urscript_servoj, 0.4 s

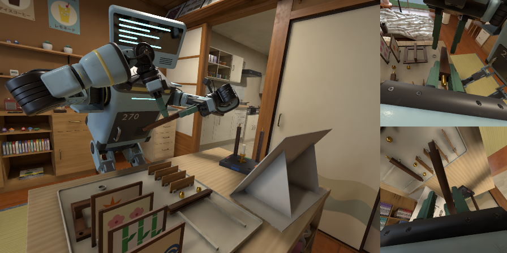R joints 119 41 -58 120 95 -93 21, 459 -112 276, 21 37 -91, -85 53 2, 36. L joints 115 22 -71 82 137 -72 117, 488 -50 274, -44 -79 -42, -87 49 0, 17. Torso joints 327. Base. Camera 957 -531 360, -64 74 -19, 74 67 9
servoj([2.0777, 0.7201, -1.0156, 2.0878, 1.6584, -1.6234, 0.3673]) # right
rq_move(171) # right
servoj([2.0043, 0.3820, -1.2348, 1.4291, 2.3943, -1.2613, 2.0374]) # left
rq_move(215) # left
set_torso([0.327])
set_base([0.000, 0.000, 0.0000])

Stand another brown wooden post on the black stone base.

servoj([2.0696, 0.6894, -1.0924, 1.9459, 1.6201, -1.6566, 0.8161]) # right
servoj([2.0976, 0.4280, -1.3187, 1.3605, 2.3670, -1.3749, 2.0813]) # left
rq_move(254) # left
set_torso([0.328])
set_base([0.000, 0.000, 0.0001])
